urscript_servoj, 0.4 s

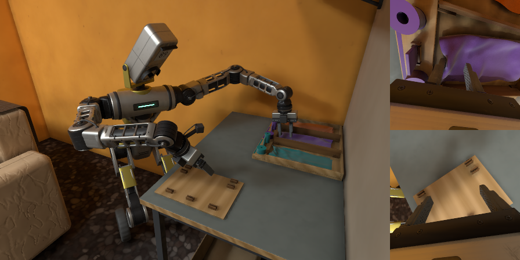R joints 93 13 -82 64 119 -75 -53, 509 64 850, -14 60 -79, 97 22 0, 100. L joints -1 106 -13 79 105 -70 111, 373 621 776, 15 10 -98, 81 56 18, 40. Torso joints 197. Base. Camera 1123 -258 1321, -81 40 -44, 45 89 -1
servoj([1.6264, 0.2267, -1.4375, 1.1169, 2.0819, -1.3132, -0.9305]) # right
rq_move(24) # right
servoj([-0.0256, 1.8506, -0.2288, 1.3759, 1.8344, -1.2157, 1.9387]) # left
rq_move(163) # left
set_torso([0.197])
set_base([0.000, 0.000, 0.0000])

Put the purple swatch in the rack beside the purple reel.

servoj([-0.0146, 1.8621, -0.2248, 1.3735, 1.8429, -1.2335, 1.9351]) # left
set_base([0.000, 0.000, 0.0004])
